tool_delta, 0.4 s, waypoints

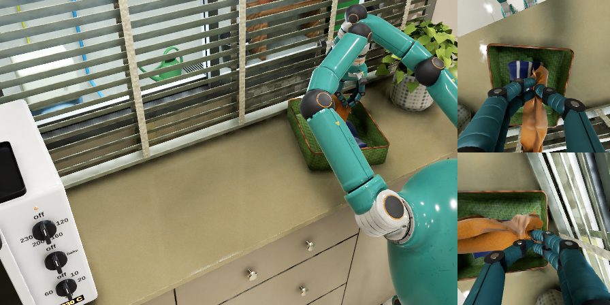R 356 823 1505, -23 96 13, -13 -16 98, 0, tips 0 -8 146, 12 4 147, -12 3 146. L 382 821 1300, 0 100 0, -99 0 -15, 0, tips 0 11 146, 12 -5 147, -12 -5 147. Base. Camera 1055, -1 62 78, 100 1 0

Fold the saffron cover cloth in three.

R448494527509488500501t500512495i500492496m500492497 L500454537500500500500t500488495i500509496m500510496 B500500500
